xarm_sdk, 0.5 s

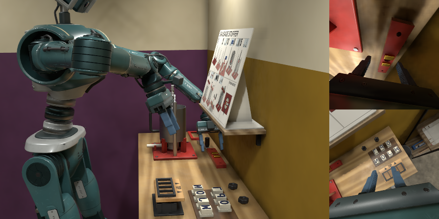R 425 -188 1041, 41 -6 -91, -15 -99 0, 40. L 560 241 844, 12 -47 -87, 99 16 5, 72. Base. Camera 504 -1284 1326, -10 98 -20, 100 9 -1
right.set_servo_cartesian([424.9, -187.8, 1041.3, -180.0, -24.6, -8.7])
right.set_gripper_position(306)
left.set_servo_cartesian([560.1, 240.6, 843.8, 176.8, 28.9, 97.9])
left.set_gripper_position(553)
base.move(0.0, 0.0, 0.0)

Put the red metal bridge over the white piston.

left.set_servo_cartesian([561.5, 237.0, 832.0, 176.7, 28.9, 97.9])
